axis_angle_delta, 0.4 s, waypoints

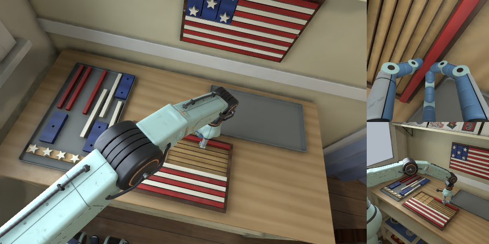R 512 -418 871, -7 6 -100, 100 -6 -8, 10, tips 0 -18 146, 6 8 142, -6 8 142. Base. Camera 160 -308 1647, 47 -3 -88, 14 -99 10

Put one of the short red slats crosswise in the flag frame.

position: 0.0 0.0 -0.2; rotation: -1.00 0.05 -0.03 1.1; gripper: 0.0; thumb: 0.0 1.4 -0.7; index: -0.8 -1.1 -0.7; middle: 0.8 -1.0 -0.7
base: 0.0 0.0 0.0
